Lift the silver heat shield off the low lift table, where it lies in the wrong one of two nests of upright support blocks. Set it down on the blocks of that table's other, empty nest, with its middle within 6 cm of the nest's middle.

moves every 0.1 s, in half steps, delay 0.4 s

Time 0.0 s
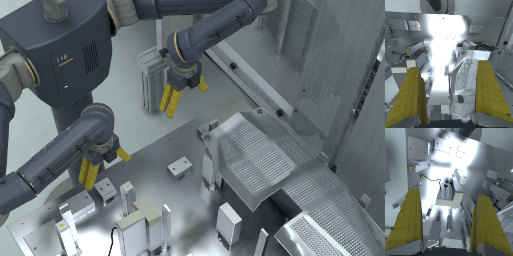C554 R447876482500600500571500570110e382830427 L503857534500600500571500571110e557811599

hold
R500498500 L497502497500498503500
R502492499499500498500 L495506491498494507500
R505484496496500495500 L489512481496486514500
R506476495495500494500 L482518473494480524500
R506466495492500494500 L474524467494476529500
R509456495491500492500 L471528464493472535500
R509450492489500488500 L470526463493470538500
R509444489489500488500 L470524465493470541500
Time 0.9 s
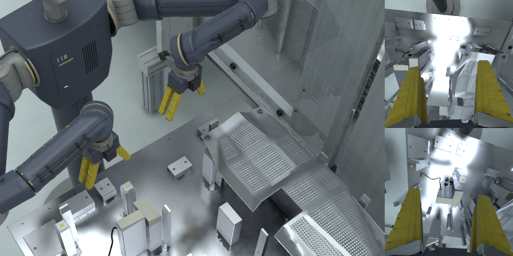C554 R447873482502600498571500570110e382828427 L501859531493600498565506575110e558815598

R508440491487500488500 L471522470496470541500
R508436493485500486500 L471520473496470541500
R505434493485500486500 L472516477497470542500
R505430493485500486500 L472512480497472542500
R505428496485500486500e491454514 L476510481499472541500
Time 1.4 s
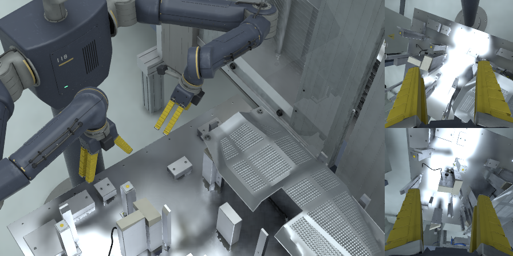C554 R449861480511599490571499570110e381819428 L493865522463592487538528588110e561835597

R503428500485500486500 L478508484500472543500
R500432500485500486500 L481506487500474543500
R498436501487500488500 L483502493500474543500
R495440504489500488500 L488500495501474544500
R494446505489500488500 L490498498501474544500
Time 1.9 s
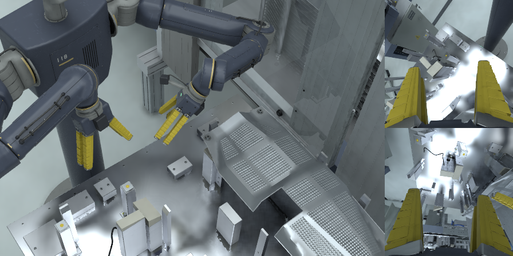C554 R451842478524594476571500570110e378806432 L486869516437573473501536593110e561858601

R494454505489500491500 L496498498501474544500
R497464505491500492500 L500496503503476546500
R498474504495500494500 L505494506503476546500
R497482503496500495500 L509494508504476544500
R497490500 L512496511504476544500
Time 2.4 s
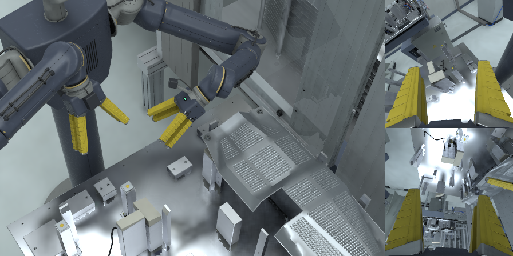C554 R450826479534588466571499570110e374795436 L482869514422545456466528590110e557879610

L518498511504476544460
R500500500 L520498514504476544460
L524500519506476543460
L530502522507476544500
L535506522507478544460e449550566
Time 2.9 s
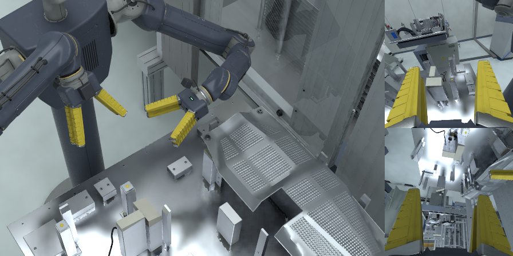C554 R449821480538585463571500571110e372790439 L485868516422515440440505580110e550897625

L537510524507478544466
L539512527507476544500
L542514530507476544500
L545518533507476544500
L549522534506476543500
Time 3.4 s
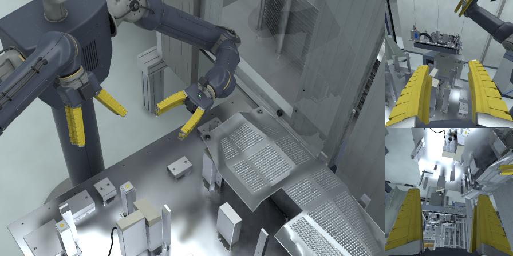C554 R449821480538585463571500571110e372790439 L493868521435491424428473564075e539909642

L553526536506476543500
L554532540509476543500
L552534545509478543500
L552540547509476543500
L555546550509474543500
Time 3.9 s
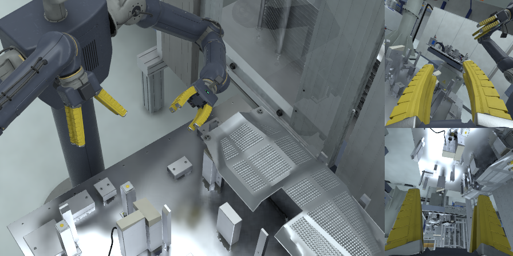C554 R449821480538585463571500571110e372790439 L505873530461475411434441546062e524917661

L554552556509474543500
L554556559509474543500
L556560560509474543500
L554566564509474540500
L551570567510474539500
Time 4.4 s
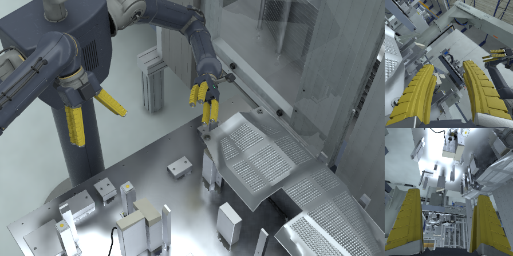C554 R449821480538585463571500571110e372790439 L519883543491474404455415527062e507919680

L545568567509474537500
L538562562506476532500
L532554557507480526500
L521540545506484519500
L514526531503488513500
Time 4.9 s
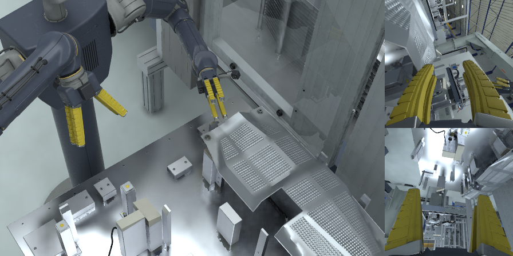C554 R449821480538585463571500571110e372790439 L533900560522485404485402512062e489916695

L506514516501494507500
L504506507
hold
hold
L500500497
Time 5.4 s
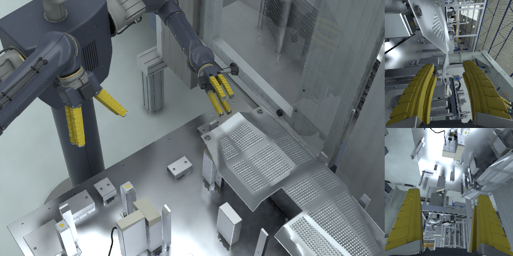C554 R449821480538585463571500571110e372790439 L539911572538494408502400507062e478912703

L505500493501498502500
L509500489
L517500480500496500500
L525500470502492499500
L531500460503490500500
L537498454504490502500
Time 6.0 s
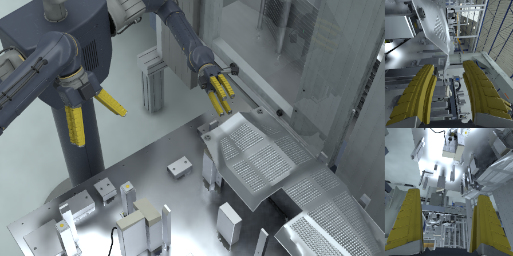C554 R449821480537585463571500571110e372790439 L540911572539495408503400507062e478912703

L539500450503488503500
L539500450504486502500
L536502453504484502500
L534502457504486502500
L531502460501490502500
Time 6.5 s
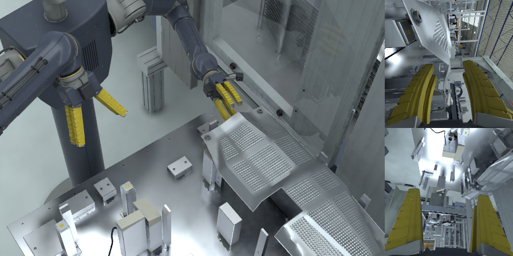C554 R449821480537585463571500570110e372790439 L547911563544497410503400505062e491913697

L528500465501492502477
L523498472
L517498480
L509500486500498500500
L506500492
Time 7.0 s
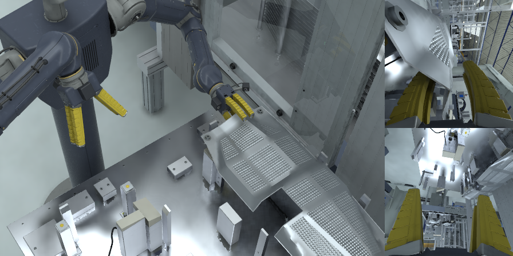C554 R449821480537585463571500570110e372790439 L556911551555499416504400504062e504917684

hold
hold
L500500500
L500500500500500500460
hold
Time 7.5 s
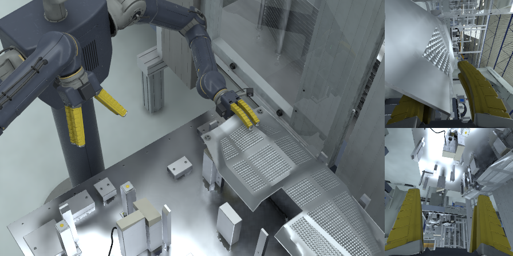C554 R449821480537585463571500570110e372790439 L560911546557500418504400503040e508919678

hold
hold
hold
hold
hold
hold
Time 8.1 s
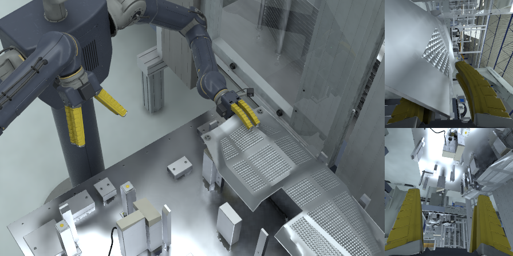C554 R449821480537585463571500571110e372790439 L561911546557500418504400503023e508919678

hold
hold
L500498500497500500500
L500494500494500500500
L500484500489500496500
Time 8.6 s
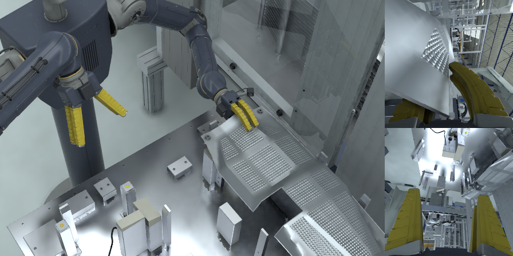C554 R449821480537585463571500571110e372790439 L561911546557499418503400503002e509919678

L499474498485500492500
L499468498481498487500
L500464500478498487500
L498456501478498487500
L497452500480498486500
L497446500482500486500
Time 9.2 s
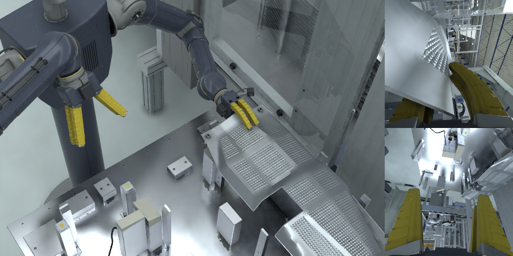C554 R449821480537585463571500571110e372790439 L561908546557492418499400509002e504923677

L497442500488500486500
L500432500490500482500
L497428497483500478500
L497434497480500477500e484528461
R500500500 L497446497483500480500e488522468
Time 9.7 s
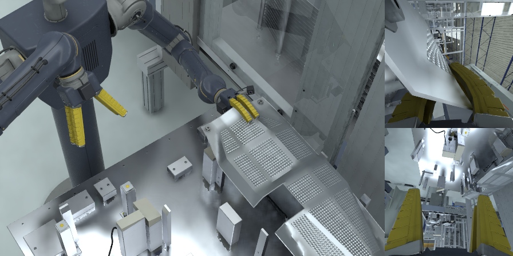C554 R449821480537585463571500571110e372790439 L560898545556474421488404523002e493934669

L500464497489500488500e486522472
L499474496e479526473
L497478497489502491500e469534468
Le459544462
L499486496486500491500e454548460
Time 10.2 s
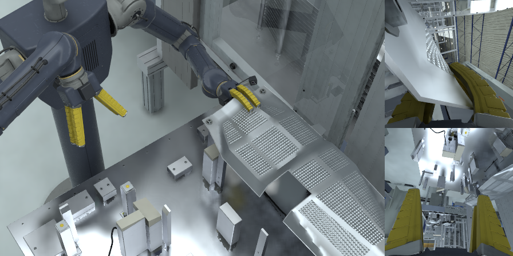C554 R449821480537585463571500570110e372790439 L560884546552463423476407528003e501930669

L499490498489498494500e461540465
Le461538468
Le461538468
hold
L497484497488500492500
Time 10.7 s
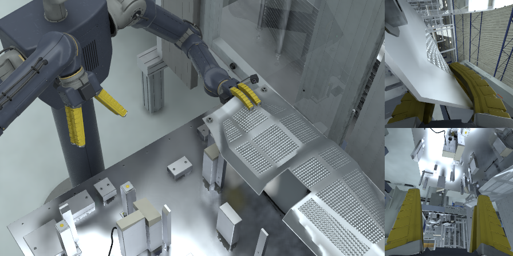C554 R449821480537585463571500570110e372790439 L560882546551462423474408528003e503928670

L496484495
L492482491
L489480488
L480472480491502492500
L473466473491506489500
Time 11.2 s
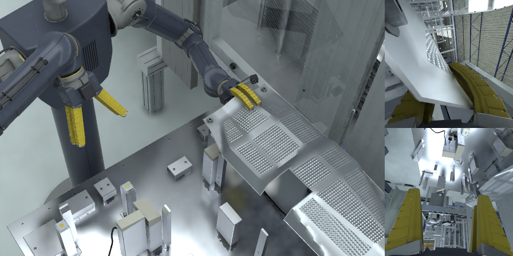C554 R449821480537585463571500571110e372790439 L560883546551462423474408528003e503928670

L464460462491506489500
L453458453491506489500
L443454444491504489500
L435452438491506489500e547498435
L429454432491506489500e541506422
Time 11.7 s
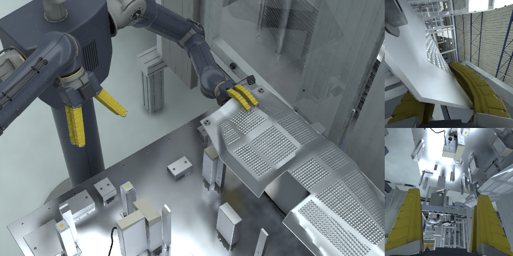C554 R449821480537585463571500570110e372790439 L557881543551463423473407527003e507926669

L425460430491508489500e513528406
L417468429491508489500e488544399
L415472436e474548395
L412480439491504492500e462552395
L410486440e453548401
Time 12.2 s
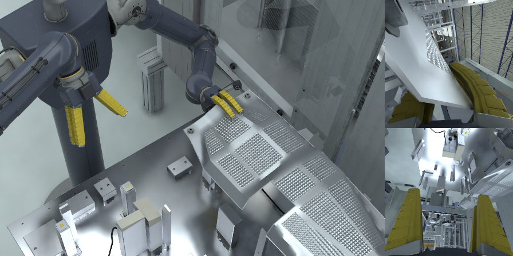C554 R449821480537585463571500570110e372790439 L543873528550463422471408525003e520924655

L410490440e446544401
L412490439e440538401
L409490439e437532404
L406494441
L407496446
